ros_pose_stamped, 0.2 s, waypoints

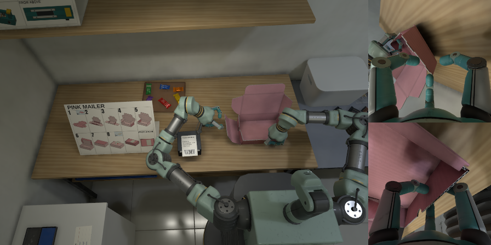R 426 -82 23, -5 11 -99, -100 -2 4, 0, tips 0 -10 128, 6 5 132, -4 5 133. L 507 187 108, 1 -67 -75, -1 75 -67, 44, tips 0 30 133, 26 -15 133, -26 -15 132. Base. Camera -113 335 1192, 50 2 -86, -2 -100 -4
right_pose: {position: {x: 0.4259, y: -0.0818, z: 0.0229}, orientation: {x: -0.712, y: 0.700, z: 0.054, w: 0.023}}
right_gripper: {position: 0.0000}
right_thumb: {thumb_x: 0.0000, thumb_y: -0.0101, thumb_z: 0.1279}
right_index: {index_x: 0.0056, index_y: 0.0048, index_z: 0.1325}
right_middle: {middle_x: -0.0043, middle_y: 0.0047, middle_z: 0.1327}
left_pose: {position: {x: 0.5070, y: 0.1867, z: 0.1083}, orientation: {x: -0.008, y: 0.934, z: -0.357, w: 0.003}}
left_gripper: {position: 0.0441}
left_thumb: {thumb_x: 0.0000, thumb_y: 0.0302, thumb_z: 0.1327}
left_index: {index_x: 0.0259, index_y: -0.0152, index_z: 0.1329}
left_middle: {middle_x: -0.0260, middle_y: -0.0148, middle_z: 0.1325}
base: {forward: 0.0000, left: 0.0000, turn_left: 0.000}

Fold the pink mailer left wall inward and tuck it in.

right_pose: {position: {x: 0.4252, y: -0.0815, z: 0.0102}, orientation: {x: -0.712, y: 0.700, z: 0.057, w: 0.018}}
right_gripper: {position: 0.0157}
right_thumb: {thumb_x: 0.0000, thumb_y: 0.0047, thumb_z: 0.1192}
right_index: {index_x: -0.0180, index_y: -0.0102, index_z: 0.1064}
right_middle: {middle_x: 0.0186, middle_y: -0.0111, middle_z: 0.1059}
left_pose: {position: {x: 0.5092, y: 0.1779, z: 0.0727}, orientation: {x: -0.008, y: 0.934, z: -0.357, w: 0.002}}
left_gripper: {position: 0.0535}
left_thumb: {thumb_x: 0.0000, thumb_y: 0.0351, thumb_z: 0.1365}
left_index: {index_x: 0.0301, index_y: -0.0172, index_z: 0.1366}
left_middle: {middle_x: -0.0302, middle_y: -0.0178, middle_z: 0.1363}
